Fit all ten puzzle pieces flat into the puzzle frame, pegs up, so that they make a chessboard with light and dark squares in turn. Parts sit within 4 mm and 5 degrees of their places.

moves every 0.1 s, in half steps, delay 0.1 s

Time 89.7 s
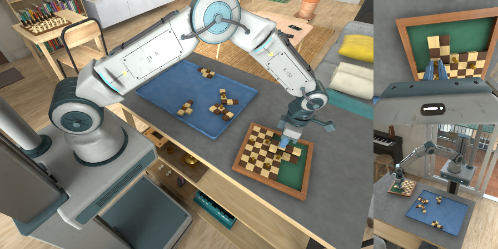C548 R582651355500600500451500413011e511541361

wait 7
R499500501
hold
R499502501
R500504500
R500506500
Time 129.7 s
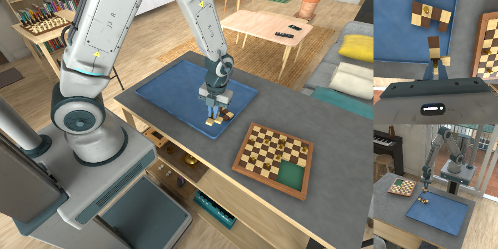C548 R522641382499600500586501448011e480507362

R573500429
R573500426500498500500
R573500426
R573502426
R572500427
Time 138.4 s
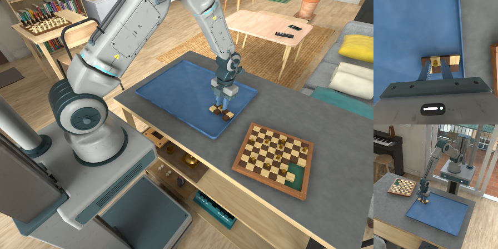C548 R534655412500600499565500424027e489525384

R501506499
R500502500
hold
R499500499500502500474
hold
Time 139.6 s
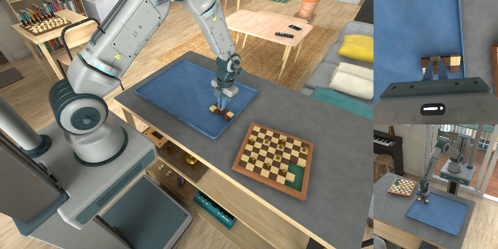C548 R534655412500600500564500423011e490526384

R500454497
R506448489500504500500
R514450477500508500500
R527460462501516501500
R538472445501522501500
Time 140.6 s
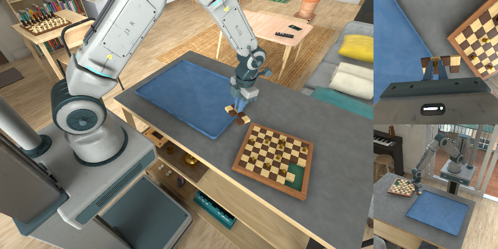C548 R548641390500600500538501407011e490518372

R553500420499532499500
R553500420500532500500
R553500420500532500500
R553500420500532500500
R552500419500534500500
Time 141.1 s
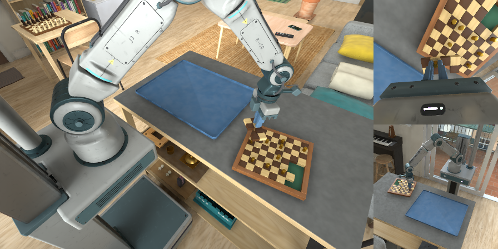C548 R562641369500600500509500400011e497522364

R553500420500534500500
R552498419499532499500
R552500422499532499500
R553500420500532500500
R555500422500532500500
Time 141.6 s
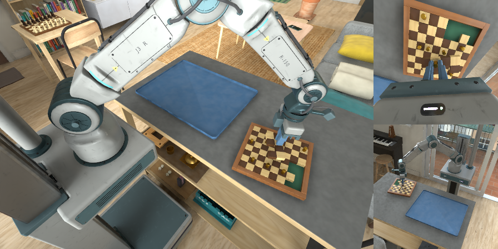C548 R576641349500600500480500402011e504529356

R553502420501532499500
R548504429500530497500
R541508439499526499500
R529516456500518500500
R518522473500512500500
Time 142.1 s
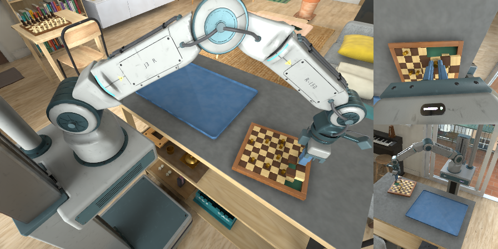C548 R588642331500600500455500411011e512539347

R510526487
R503528497
R500528500
R497526500
R500518500
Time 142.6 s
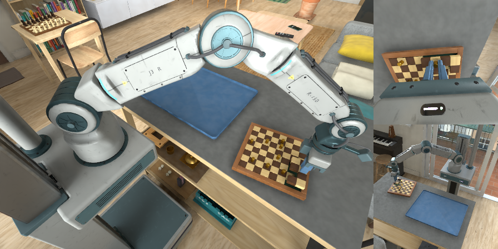C548 R590649328500600500452500412011e515546345

R499512501
R500506500
hold
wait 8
R500500503
R500502503
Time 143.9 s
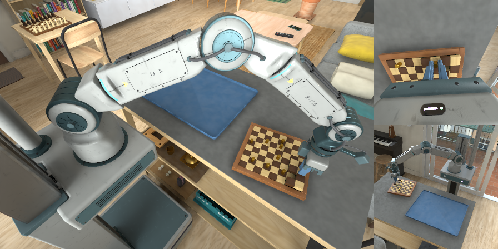C548 R590651328500600500452500412011e516547345

R499504501
R499506499
R500506500
hold
hold
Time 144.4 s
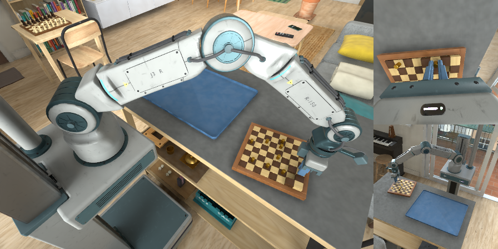C548 R590653328500600500452500412011e516548345

hold
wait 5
R499502499
R499506499
R499508499
R500508500
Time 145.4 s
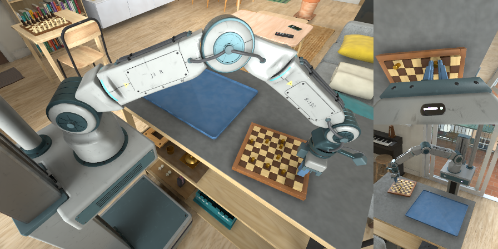C548 R590654328500600500452500412011e516548345

R500506500
R500506500
hold
hold
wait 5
R499502501500500500515
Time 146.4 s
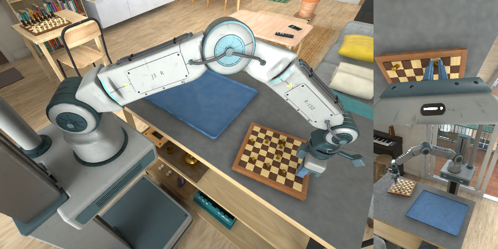C548 R590655328500600500452500412011e517549345

hold
hold
hold
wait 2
R500490500
R500478500
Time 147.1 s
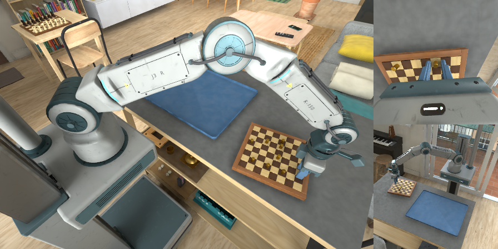C548 R590655328500600500452500412026e517549345

R500462500
R500450500500500500507
R492438503
R482426507500500500528
R466416514
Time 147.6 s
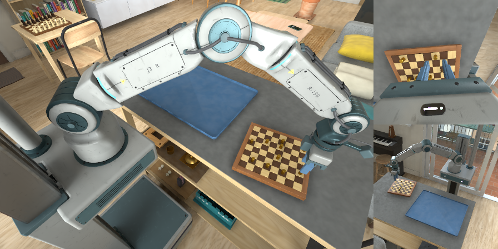C548 R589643329500600500452500412047e514543345

R451412519500500500522
R438414523
R431416525501500501521
R431424525
R435434523499500501511
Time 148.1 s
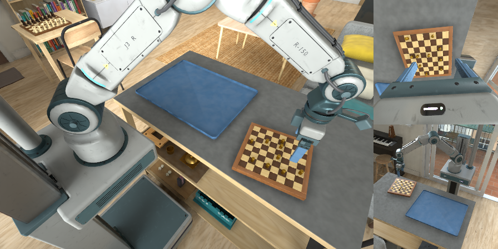C548 R574621334501600501452501412099e500522349

R445448522499500501500
R458458517
R472470512
R483482506
R492492503
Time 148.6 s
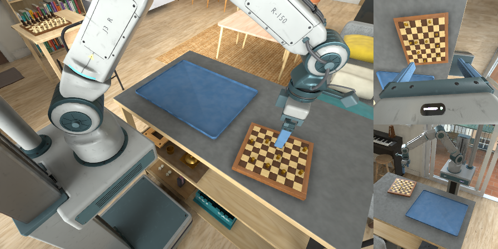C548 R563610338500600500452500412110e487509352

hold
hold
hold
hold
hold
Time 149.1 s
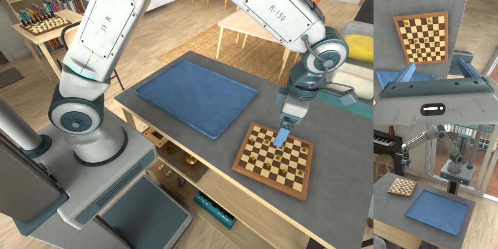C548 R562609338500600500452500412110e486509352

hold
hold
hold
hold
hold
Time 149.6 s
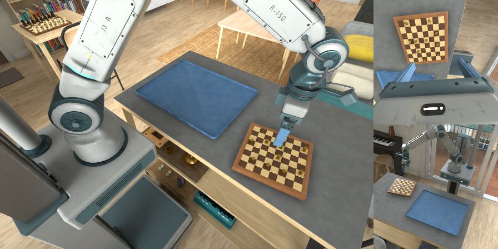C548 R562609338500600500452500412110e486509352

done
